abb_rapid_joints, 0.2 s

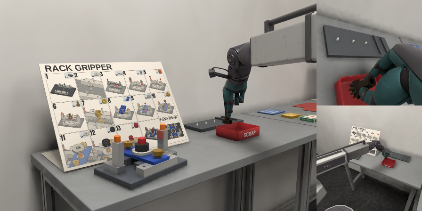R joints 28 84 182 -17 -49 29, 717 -389 85, 2 -1 -100, 65 -76 2, 0, tips 15 38 121, 17 62 122, 7 33 70, -8 29 64, -17 31 56. Torso joints 713. Camera 165 490 280, 71 -69 -16, -70 -72 -1
MoveAbsJ [28.3,83.9,181.9,-16.8,-48.6,28.5], vmax, fine, tool0;
g_MoveTo 0.0;
Set_thumb [15.4,37.6,120.8];
Set_index [16.9,62.1,122.2];
Set_middle [6.6,32.7,70.5];
Set_ring [-7.7,28.9,64.0];
Set_little [-16.7,31.3,56.0];
Set_torso [713.2];

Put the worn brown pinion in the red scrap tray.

MoveAbsJ [30.8,83.8,178.5,-17.9,-48.4,29.4], vmax, fine, tool0;
Set_thumb [20.6,65.6,105.8];
Set_index [20.6,32.7,110.4];
Set_middle [6.6,32.7,70.4];
Set_ring [-7.9,29.1,62.8];
Set_little [-16.0,31.3,56.6];
